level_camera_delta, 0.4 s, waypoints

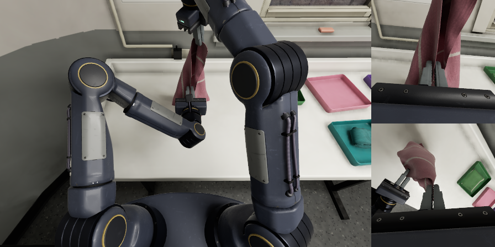R 46 321 540, 18 97 19, 65 -26 72, 2. L 18 507 501, -1 10 99, 100 0 1, 5. Base. Head 0 56. Camera 747, 0 83 56, 100 0 0

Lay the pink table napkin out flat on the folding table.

R500500500500500500498 L500504500500500500502 B500500500 E500500
